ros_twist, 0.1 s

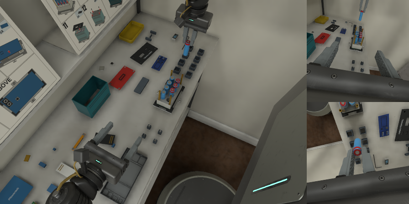R 451 -362 1035, 0 0 -100, 99 12 0, 17. L 420 60 1038, 9 -97 -20, -100 -10 0, 82. Base. Camera 239 205 1585, 27 -43 -86, -83 -56 2

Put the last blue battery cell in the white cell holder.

right_twist: {linear: {x: -0.031, y: 0.140, z: 0.013}, angular: {x: 0.00, y: 0.00, z: 0.00}}
right_gripper: {position: 0.009}
left_twist: {linear: {x: 0.000, y: 0.000, z: 0.000}, angular: {x: 0.00, y: 0.00, z: 0.00}}
left_gripper: {position: 0.082}
cmd_vel: {linear: {x: 0.000, y: 0.000}, angular: {z: 0.00}}
